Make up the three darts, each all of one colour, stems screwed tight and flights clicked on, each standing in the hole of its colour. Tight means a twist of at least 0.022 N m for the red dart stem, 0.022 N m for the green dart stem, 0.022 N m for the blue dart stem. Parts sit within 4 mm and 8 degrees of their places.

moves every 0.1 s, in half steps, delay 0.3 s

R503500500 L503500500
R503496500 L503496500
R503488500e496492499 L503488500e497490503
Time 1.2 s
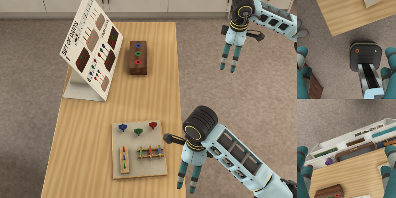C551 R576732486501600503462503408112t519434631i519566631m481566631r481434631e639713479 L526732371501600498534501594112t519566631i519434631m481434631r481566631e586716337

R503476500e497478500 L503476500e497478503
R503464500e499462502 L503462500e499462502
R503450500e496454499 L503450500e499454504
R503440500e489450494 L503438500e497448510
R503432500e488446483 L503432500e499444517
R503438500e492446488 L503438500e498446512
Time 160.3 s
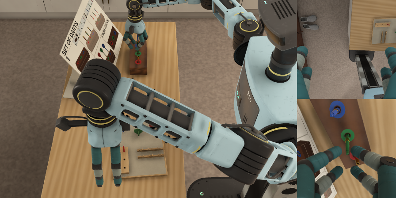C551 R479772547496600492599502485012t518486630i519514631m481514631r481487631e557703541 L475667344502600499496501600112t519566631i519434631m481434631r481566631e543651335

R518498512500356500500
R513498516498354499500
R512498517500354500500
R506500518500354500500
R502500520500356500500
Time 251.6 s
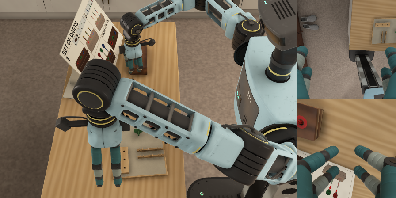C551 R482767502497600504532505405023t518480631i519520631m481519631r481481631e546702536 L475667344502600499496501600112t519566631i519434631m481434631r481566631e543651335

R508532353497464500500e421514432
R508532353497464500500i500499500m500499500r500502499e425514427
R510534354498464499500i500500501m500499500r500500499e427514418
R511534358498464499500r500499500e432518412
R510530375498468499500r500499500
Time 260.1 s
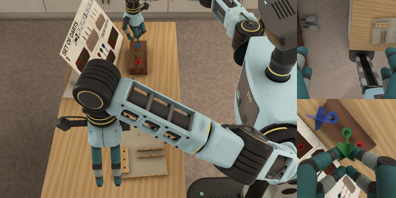C551 R479760549496600503572505431005t518490631i519511631m481505631r481492631e557701541 L475667344502600499496501600112t519566631i519434631m481434631r481566631e543651335

hold
R501500498
R500502500
R500504500
R501504498
R501506498
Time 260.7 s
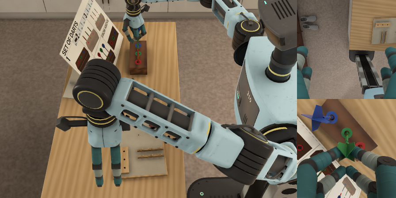C551 R479761549496600504572505431005t518490631i519511631m481505631r481492631e557702541 L475667344502600499496501600112t519566631i519434631m481434631r481566631e543651335

hold
R503504500
hold
hold
Rt500504499i500497500
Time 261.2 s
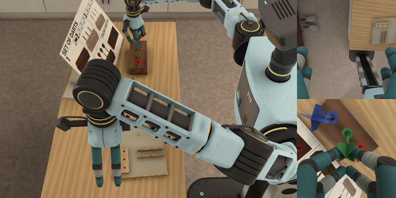C551 R479762549496600504572505431005t518490631i519510630m481505631r481492631e557702541 L475667344502600499496501600112t519566631i519434631m481434631r481566631e543651335

hold
Rt500505498i500494498m500493497r500507497
R501504498t500507496i500487494m500487493r500512494
R501508498t500511494i500480490m500481489r500518490
R501512498i500481491r500518490
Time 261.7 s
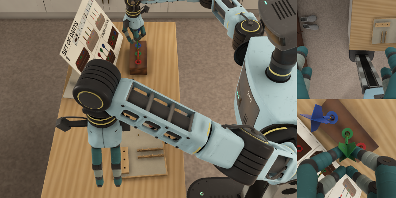C551 R479763549496600504572505431004t518491631i519511631m481505631r481492631e557702541 L475667344502600499496501600112t519566631i519434631m481434631r481566631e543651335

R503514500
R503514500e497496500
R503516500t500510496
hold
hold
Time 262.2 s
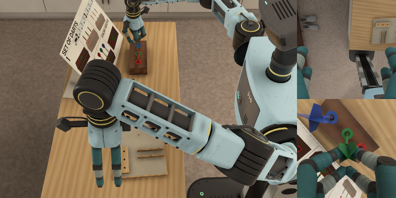C551 R479764549496600504572506431002t518492629i519510630m481504630r481493630e556702540 L475667344502600499496501600112t519566631i519434631m481434631r481566631e543651335

hold
hold
R501506508
R503502512
hold
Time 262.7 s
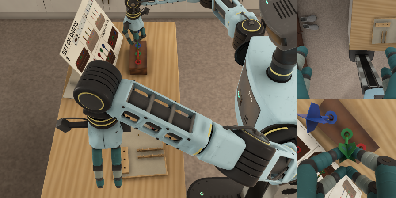C551 R479764549496600504572506431002t518492629i519510630m481504630r481493630e556701540 L475667343502600499496501600112t519566631i519434631m481434631r481566631e543650334

Rt500508497i500487494m500486493r500514493
R503502503t500503499i500495498m500495498r500505498
Rt500499500i500501500m500501500r500499500
Rt500497500i500503500m500503500r500497500
Rt500495500i500505500m500505500r500495500
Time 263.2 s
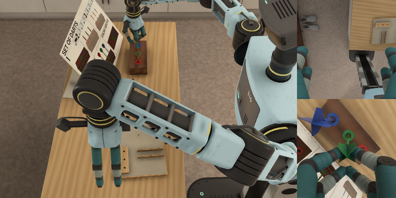C551 R479764550496600504572505431003t518491630i519510630m481504631r481493630e556701540 L475667344502600499496501600112t519566631i519434631m481434631r481566631e543650334

Rt500489501i500511501m500513500r500490500
Rt500489501i500510501r500490500
Rt500495500i500505500m500509500
Rt500499500i500501500m500505500
Ri500499500
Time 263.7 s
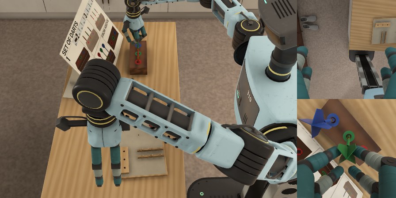C551 R479765551496600504572505431019t518483631i519518631m481513631r481486631e557702541 L475667344502600499496501600112t519566631i519434631m481434631r481566631e543650334

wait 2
R501482498
R504464495500498500500
R507444485500486500500
R512438466500468500500
R519462425500452500500
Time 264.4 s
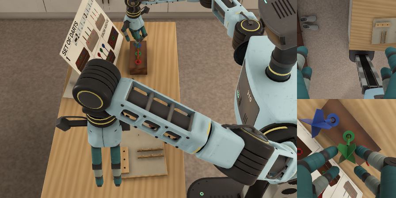C551 R479764551496600504572505431024t518480631i519520631m481520631r481480631e557701541 L475667344502600499496501600112t519566631i519434631m481434631r481566631e543650334

R528496389500444500500
R534524365500440497500
R535534357498440499500i500499500m500498500r500501500
R537538355497438497500t500503499i500493498m500493498r500506498
R538538354497438497500t500501500i500499500m500499500r500500501
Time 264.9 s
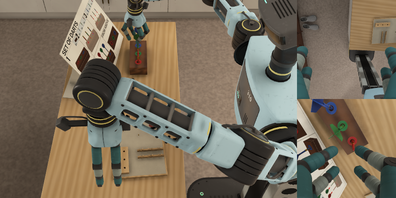C551 R481756537495600503588506454024t518480631i519520631m481520631r481480631e560700542 L475667344502600499496501600112t519566631i519434631m481434631r481566631e543650334

R538540354497438497500i500501500m500502500e463502488 Le497504503
R537540355498438499500t500499501i500503501m500503501r500497501
R535540357498436499500
R535540357498436499500
R534542355498436499500
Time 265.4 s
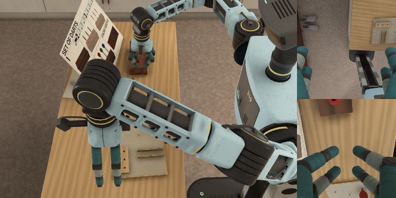C551 R487765505495600501600505498021t518481631i519518631m481518631r481481631e556701540 L475667344502600499496501600112t519566631i519434631m481434631r481566631e543651334

R537544355498436499500
R537542355498436499500e409516437
R535542357498436499500
R532536374498444499500
R527530396498454499500
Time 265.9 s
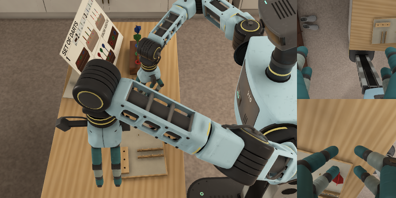C551 R493774473496600499590504544023t518480631i519519631m481520631r481480631e539705531 L475667344502600499496501600112t519566631i519434631m481434631r481566631e543651334

R520522427498468499500
R515514453498478499500
hold
R505502491
hold
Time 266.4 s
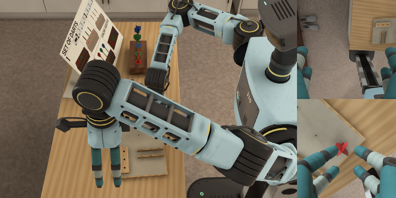C551 R498780449498600499570503572023t518480631i519519631m481520631r481480631e527708520 L475667343502600499496501600112t519566631i519434631m481434631r481566631e543651335

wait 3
R502500501
R502500504
hold
R503500503
hold
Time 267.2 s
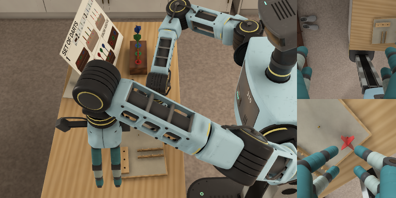C551 R499781446498600498566503575023t518480631i519519631m481520631r481480631e526708518 L475667344502600499496501600112t519566631i519434631m481434631r481566631e543651335

hold
R503516500
R504530498500502500500
R504540498
R503538500
R503530500
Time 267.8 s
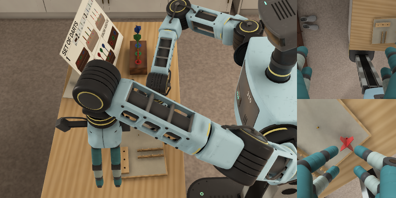C551 R499783446498600498566503575023t518480631i519519631m481520631r481480631e526709518 L475667344502600499496501600112t519566631i519434631m481434631r481566631e543651335

R502522501
hold
R503504500
hold
R503500500
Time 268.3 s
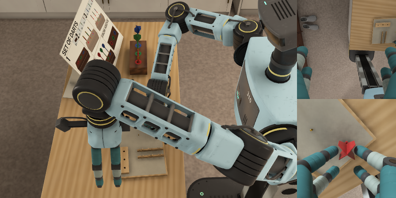C551 R499790446498600498567503574023t518480631i519519631m481520631r481480631e525712517 L475667344502600499496501600112t519566631i519434631m481434631r481566631e543651335

hold
Rt500505500i500495500m500495500r500505500
hold
Rt500505500i500495500m500495500r500505500
Rt500505500i500495500m500495500r500505500
Rt500505500i500495500m500495500r500505500
Rt500505500i500495500m500495500r500505500
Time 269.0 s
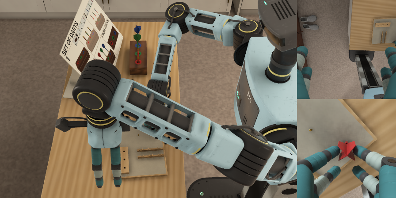C551 R499790446498600498567503574015t518485631i519516631m481516631r481484631e526712517 L475667344502600499496501600112t519566631i519434631m481434631r481566631e543651335

Rt500505500i500495500m500495500r500505500
Rt500500499i500499500m500495500r500505500
Rt500500499i500500499m500495500r500505500
Rt500504499i500495498m500498499r500502499
Rt500506499i500492498m500496498r500504498
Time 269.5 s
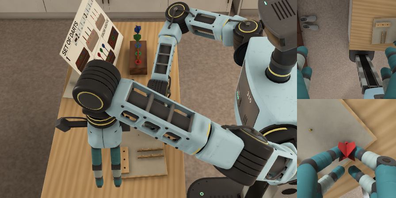C551 R499790446498600498567503574006t518490632i519512632m481510631r481490631e526712517 L475667344502600499496501600112t519566631i519434631m481434631r481566631e543651335

Ri500492498
R502498501
R502488501
R502474501500502500500i500493497
R501444506500506500500
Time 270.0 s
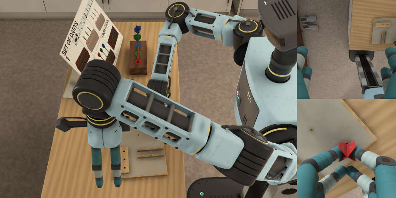C551 R499790446498600498567503574004t518491632i519511632m481506631r481493631e526712517 L475667344502600499496501600112t519566631i519434631m481434631r481566631e543651335

R497416516500514500500e509456520
R490398541500524500500e526448538
R483398569500536500500e544456553
R476420601500544500500e562468563
R470444624500550500500
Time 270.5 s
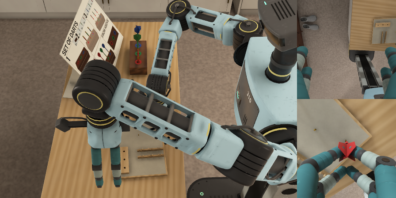C551 R499782447498600498569503572004t518491632i519511632m481506631r481493631e526709519 L475667344502600499496501600112t519566631i519434631m481434631r481566631e543651335

R466464642501554498500
R464472648501554498500
R464476651501554498500
R464478651501554498500
R464478651503554500500
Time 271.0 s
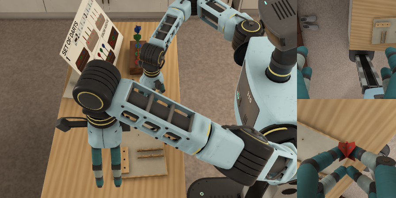C551 R493766470497600498588504547004t518491632i519511632m481506631r481493631e540702532 L475667344502600499496501600112t519566631i519434631m481434631r481566631e543651334

R465478649503554500500
R465478649502554501500
R465480646502552501500
R472482631502546501500
R478484608503538500500
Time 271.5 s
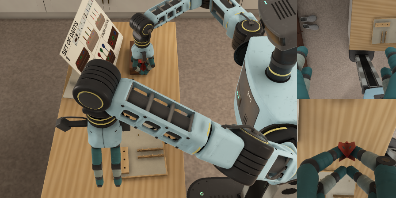C551 R486761504497600499600503508004t518491632i519511632m481506631r481493631e555701540 L475667344502600499496501600112t519566631i519434631m481434631r481566631e543651334

R487488574503528500500
R492492548503518500500
hold
hold
hold
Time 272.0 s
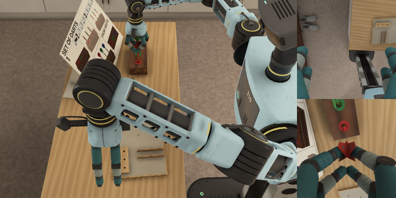C551 R480758532497600499597502475004t518491632i519511632m481506631r481493631e558701541 L475667344502600499496501600112t519566631i519434631m481434631r481566631e543651334

R501498498
hold
R503500500
R503508503497500503500
R503516505493500505500
R503518505491500505500
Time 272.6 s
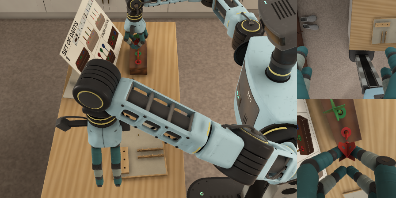C551 R480757534497600500596503473004t518491632i519511632m481506631r481493631e558701541 L475667344502600499496501600112t519566631i519434631m481434631r481566631e543651335

R503514505492500504500
R503508503
hold
hold
hold
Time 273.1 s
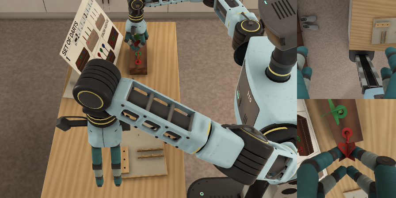C551 R480761535495600496596504472004t518491632i519511632m481506631r481493631e560701542 L475667344502600499496501600112t519566631i519434631m481434631r481566631e543651334

hold
hold
R503498497
hold
hold
R503498497
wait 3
R503498497
hold
R503502497
R504504498
R504506498
R501504498
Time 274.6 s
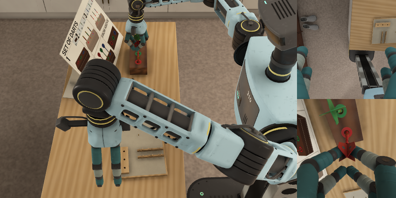C551 R480761535495600495596504473004t518491632i519511632m481506631r481493631e560701542 L475667344502600499496501600112t519566631i519434631m481434631r481566631e543651335

R501502498
hold
hold
hold
R501504498t500506497i500492497m500495497r500505497
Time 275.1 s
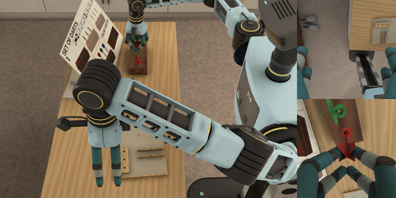C551 R480762535495600495596504473004t518491632i519511632m481506631r481493631e560702542 L475667344502600499496501600112t519566631i519434631m481434631r481566631e543651335

R501508498t500510495i500486494m500489494r500511494
R501512498t500514493i500480490m500483491r500517491
R504514498i500479490m500483491
R504514498
R503514500
hold
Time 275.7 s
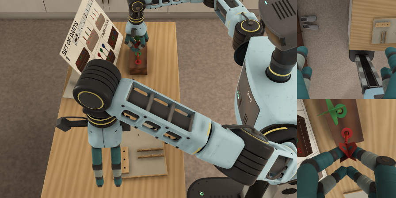C551 R480763535494600495596504472002t518493630i519510631m481505630r481494630e560702542 L475667344502600499496501600112t519566631i519434631m481434631r481566631e543651335

hold
R501508498
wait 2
R500502497
R497500495
R497498495
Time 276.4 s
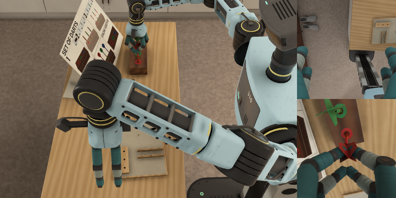C551 R480764534494600496596504472001t518493630i519510631m481505630r481494630e560702542 L475667344502600499496501600112t519566631i519434631m481434631r481566631e543651335

R498500496t500509496i500484493m500488494r500512494
Rt500503499i500494498m500496498r500504498
Rt500499500i500501500m500501500r500499500
Rt500497500i500503500m500503500r500497500
Rt500495500i500505500m500505500r500495500
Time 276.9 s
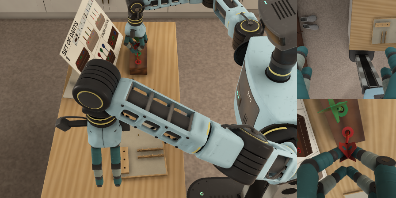C551 R479764534495600496596504472002t518492631i519511631m481506630r481494630e559702541 L475667344502600499496501600112t519566631i519434631m481434631r481566631e543651335

Rt500488500i500511499m500511500r500489500
Rt500489500m500511501
Rt500494500i500505500r500492501
Ri500501500
Ri500499500m500502500
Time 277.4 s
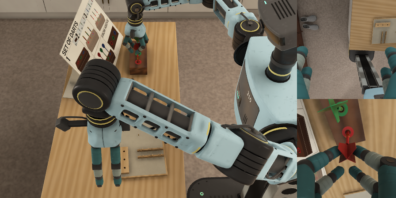C551 R479764534495600495596504473019t518483631i519518631m481513630r481486630e559702541 L475667344502600499496501600112t519566631i519434631m481434631r481566631e543651335

hold
Rm500501500r500499500
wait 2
R503482500
R503464500m500501500r500499500
R505446497
R513438490t500497500i500503500m500504500r500497500
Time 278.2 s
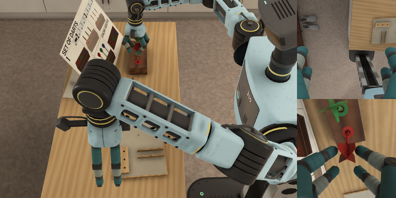C551 R479764534495600495596504473025t518480631i519521631m481520631r481480631e559702541 L475667344502600499496501600112t519566631i519434631m481434631r481566631e543651335

R536436478m500503500r500497500
R563438463t500494500i500506500m500506500r500494500
R580442454
R586448451t500496500i500504500m500505500r500495500
R573458456498500499500
